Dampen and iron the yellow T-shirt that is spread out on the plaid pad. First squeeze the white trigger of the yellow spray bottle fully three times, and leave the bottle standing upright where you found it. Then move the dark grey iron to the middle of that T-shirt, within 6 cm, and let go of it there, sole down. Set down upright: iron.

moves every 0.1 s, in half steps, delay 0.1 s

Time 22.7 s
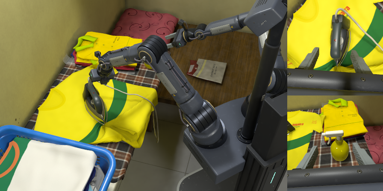C548 R509837651417550526530500595078e624771614 L424835571465590525589523540071e494735518

hold
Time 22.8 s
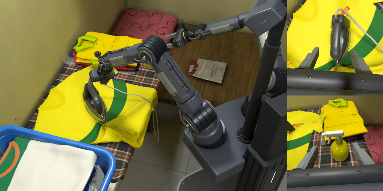C548 R509837651417550526530500595078e624771614 L424835571465590525589523540071e494735518

done
